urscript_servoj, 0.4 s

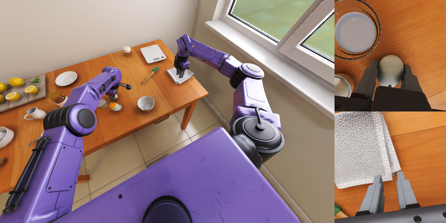R joints 73 55 106 76 46 107 76, 583 -383 840, 2 0 -100, -100 0 -2, 25. L joints 94 -19 14 31 -18 -74 113, 670 76 783, 21 31 -93, 82 -57 0, 43. Torso joints 692. Camera 108 -31 1389, 42 -23 -88, -47 -88 0
servoj([1.2664, 0.9619, 1.8521, 1.3254, 0.7987, 1.8601, 1.3220]) # right
rq_move(186) # right
servoj([1.6450, -0.3322, 0.2481, 0.5437, -0.3196, -1.2886, 1.9752]) # left
rq_move(138) # left
set_torso([0.692])

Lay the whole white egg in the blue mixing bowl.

servoj([1.3184, 0.8750, 1.8154, 1.0238, 0.8189, 1.8486, 1.1212]) # right
servoj([1.6466, -0.3320, 0.2481, 0.5464, -0.3197, -1.2877, 1.9758]) # left
rq_move(151) # left
